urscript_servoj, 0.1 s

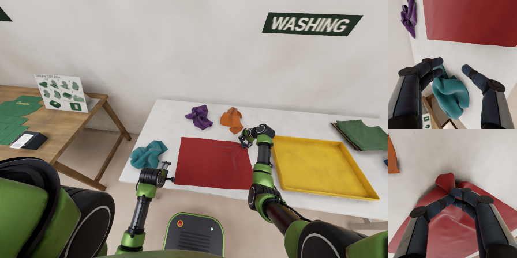R joints 10 21 77 32 -75 122, 640 -267 56, 1 -2 -100, -70 -71 0, 0, tips 0 -4 140, 12 5 144, -12 5 144. L joints 0 -30 130 1 -92 -3, 388 213 81, 74 -4 -67, -67 3 -74, 35, tips 0 26 145, 12 -25 146, -12 -25 146. Torso joints 643. Base. Head 8 52. Camera 107 10 862, 61 9 -79, 14 -99 0
servoj([0.1791, 0.3680, 1.3455, 0.5666, -1.3035, 2.1277]) # right
rq_move(255) # right
set_thumb([0.000, -0.004, 0.140]) # right
set_index([0.012, 0.005, 0.144]) # right
set_middle([-0.012, 0.005, 0.144]) # right
servoj([-0.0022, -0.5238, 2.2691, 0.0111, -1.6071, -0.0456]) # left
rq_move(185) # left
set_thumb([0.000, 0.026, 0.145]) # left
set_index([0.012, -0.025, 0.146]) # left
set_middle([-0.012, -0.025, 0.146]) # left
set_torso([0.643])
set_base([0.000, 0.000, 0.0000])
set_head([0.1396, 0.9073])

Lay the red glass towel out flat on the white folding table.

servoj([0.1779, 0.3684, 1.3503, 0.5654, -1.3086, 2.1326]) # right
set_thumb([0.000, 0.014, 0.128]) # right
set_index([0.012, -0.013, 0.135]) # right
set_middle([-0.012, -0.012, 0.135]) # right
set_thumb([0.000, 0.027, 0.145]) # left
set_index([0.012, -0.026, 0.146]) # left
set_middle([-0.012, -0.026, 0.146]) # left
